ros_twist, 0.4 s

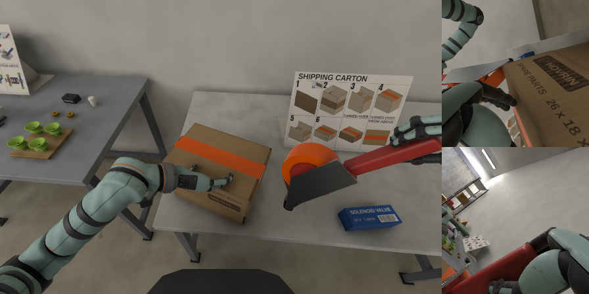R 308 -284 395, 35 64 -68, 29 62 73, 17, tips 21 19 105, 16 48 104, 4 48 104. L 381 23 203, 74 -37 -57, 41 91 -5, 81, tips 13 11 103, 18 -85 105, 4 -89 105. Base. Head 0 45. Camera 118 -2 620, 64 0 -77, 0 -100 0

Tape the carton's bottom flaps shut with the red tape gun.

right_twist: {linear: {x: 0.070, y: -0.016, z: 0.087}, angular: {x: -0.57, y: 0.29, z: 0.01}}
right_gripper: {position: 0.002}
right_thumb: {thumb_x: -0.007, thumb_y: -0.001, thumb_z: 0.001}
right_index: {index_x: 0.000, index_y: 0.000, index_z: 0.000}
right_middle: {middle_x: 0.000, middle_y: 0.000, middle_z: 0.000}
left_twist: {linear: {x: 0.000, y: 0.000, z: 0.000}, angular: {x: 0.00, y: 0.00, z: 0.00}}
left_gripper: {position: 0.070}
left_thumb: {thumb_x: 0.000, thumb_y: 0.000, thumb_z: 0.000}
left_index: {index_x: 0.000, index_y: 0.000, index_z: 0.000}
left_middle: {middle_x: 0.000, middle_y: 0.000, middle_z: 0.000}
cmd_vel: {linear: {x: 0.000, y: 0.000}, angular: {z: 0.000}}
head: {pan: 0.00, tilt: 0.00}
